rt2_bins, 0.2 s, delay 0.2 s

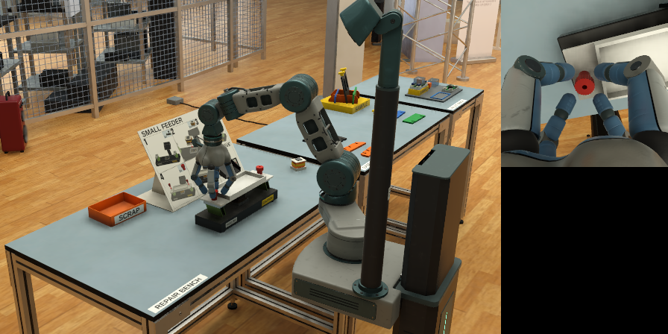R 561 -57 133, 0 0 -100, -90 -44 0, 41, tips 0 -30 157, 30 0 157, 0 30 157, -30 0 157. Base. Camera -512 1510 995, 47 -79 -38, -86 -51 0

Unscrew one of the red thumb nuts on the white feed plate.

0 128 128 127 128 128 134 228 128 130 128 127 128 128 128 127 128 129 128 128 128 128 128
